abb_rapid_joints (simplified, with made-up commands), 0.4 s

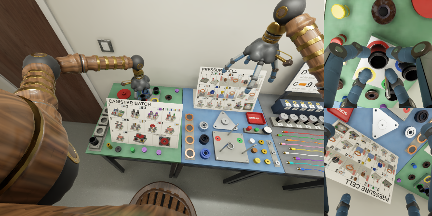R joints 35 74 -63 90 72 -115 -43, 751 -214 1236, 0 0 -100, 0 100 0, 195, tips 0 -110 179, 109 0 179, 0 109 179, -109 0 179. L joints 55 80 -111 91 79 -69 -59, 693 361 935, 0 0 -100, 16 99 0, 48, tips 0 35 178, 34 1 178, 0 -33 178, -34 1 178. Torso joints 487. Base. Camera 108 24 1721, 54 18 -82, 31 -95 0
T_ROB_R: MoveAbsJ [35.5,73.6,-63.4,90.2,71.7,-115.4,-43.4], v10, fine, tool0;
T_ROB_R: g_MoveTo 195.4;
T_ROB_R: Set_thumb [0.0,-109.6,178.9];
T_ROB_R: Set_index [109.4,-0.1,179.0];
T_ROB_R: Set_middle [0.0,109.4,179.0];
T_ROB_R: Set_ring [-109.4,0.0,179.0];
T_ROB_L: MoveAbsJ [54.6,80.3,-111.2,90.9,78.6,-69.0,-58.9], v10, fine, tool0;
T_ROB_L: g_MoveTo 48.2;
T_ROB_L: Set_thumb [0.0,34.5,178.0];
T_ROB_L: Set_index [33.8,0.7,178.1];
T_ROB_L: Set_middle [0.1,-33.3,177.7];
T_ROB_L: Set_ring [-34.0,0.6,178.4];
Set_torso [487.3];
Set_base [0.0,0.0,0.0];

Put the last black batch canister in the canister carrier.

T_ROB_R: MoveAbsJ [35.5,73.7,-63.4,90.2,71.8,-115.4,-43.4], v10, fine, tool0;
T_ROB_R: Set_index [109.3,-0.1,179.0];
T_ROB_R: Set_middle [0.0,109.3,179.0];
T_ROB_R: Set_ring [-109.3,-0.1,179.0];
T_ROB_L: MoveAbsJ [60.1,86.6,-107.9,101.6,82.5,-73.1,-58.6], v300, fine, tool0;
T_ROB_L: g_MoveTo 52.7;
T_ROB_L: Set_thumb [0.0,36.5,179.0];
T_ROB_L: Set_index [36.8,-0.3,179.1];
T_ROB_L: Set_middle [0.1,-35.4,178.1];
T_ROB_L: Set_ring [-36.8,-0.4,178.6];
Set_torso [485.9];
Set_base [-0.1,0.1,0.0];
